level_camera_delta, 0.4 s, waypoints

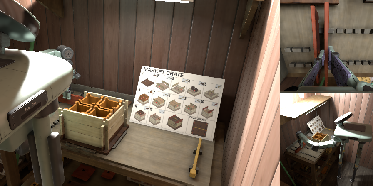R -370 587 1220, 0 100 0, -34 0 -94, 8. Base. Camera 663, 2 41 91, 100 -6 0

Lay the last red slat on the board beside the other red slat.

R499510500500500500492 B500500500
